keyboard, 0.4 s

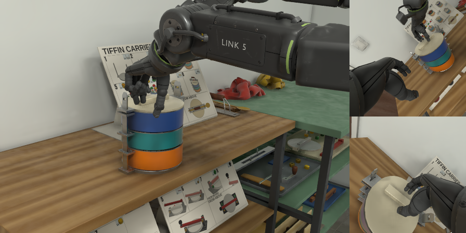R -45 225 939, -2 100 -1, -75 -1 66, 40, tips 13 11 105, 20 64 105, 5 64 105, -8 34 55, -18 33 50. L -44 200 718, -12 98 15, 59 19 -79, 46, tips 13 -10 105, 20 -69 105, 6 -69 105, -8 -34 56, -18 -33 50. Base. Camera 414, 1 29 96, 100 -3 0

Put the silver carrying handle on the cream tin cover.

R> d8 r34 w13 i1 q2 l1 x4
